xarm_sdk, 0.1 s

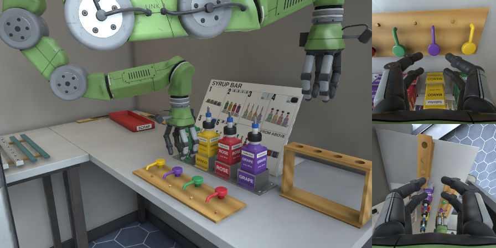R 570 -304 1101, 0 0 -100, -95 -30 0, 29, tips 18 -22 147, 18 22 147, -18 23 147, -18 -22 147. L 415 57 884, -1 -1 -100, -7 100 -1, 44, tips 18 30 146, 18 -30 147, -18 -30 146, -18 30 147. Base. Camera -41 -700 1220, 51 82 -27, 84 -54 -3
right.set_servo_cartesian([570.3, -304.4, 1100.5, -179.9, -0.1, -72.4])
right.set_gripper_position(192)
right.move_thumb(18.1, -22.3, 146.7)
right.move_index(18.4, 22.2, 146.5)
right.move_middle(-18.4, 22.6, 146.8)
right.move_ring(-18.4, -22.3, 146.5)
left.set_servo_cartesian([415.0, 57.2, 884.3, -179.6, -0.8, -176.1])
left.set_gripper_position(295)
left.move_thumb(18.4, 29.7, 146.4)
left.move_index(18.4, -30.1, 146.7)
left.move_middle(-18.4, -30.1, 146.2)
left.move_ring(-18.4, 29.8, 146.5)
base.move(0.0, 0.0, 0.0)

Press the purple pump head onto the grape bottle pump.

right.set_servo_cartesian([570.0, -304.3, 1100.5, -179.9, -0.1, -72.4])
right.set_gripper_position(194)
right.move_thumb(18.1, -22.3, 147.0)
right.move_index(18.4, 22.4, 146.9)
right.move_middle(-18.4, 21.9, 146.9)
right.move_ring(-18.4, -22.1, 146.5)
left.set_servo_cartesian([414.2, 57.3, 872.2, -180.2, 0.2, -172.5])
left.set_gripper_position(296)
left.move_thumb(18.4, 29.8, 146.4)
left.move_index(18.4, -30.2, 146.1)
left.move_middle(-18.4, -30.2, 146.1)
left.move_ring(-18.4, 29.9, 146.4)
base.move(0.1, 0.1, 0.0)
